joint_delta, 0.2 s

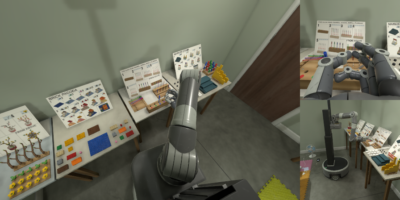R joints 35 74 -14 108 -3 -128 145, 605 -261 928, 98 19 2, 19 -98 -3, 0, tips 0 -6 173, 30 21 178, 0 16 179, -30 -25 119. Torso joints 852. Base. Head -20 52. Camera 11 131 1715, 58 -21 -79, -34 -94 0

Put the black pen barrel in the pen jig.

R497506501489502511498500t500500500i500500500m500500500r500500501
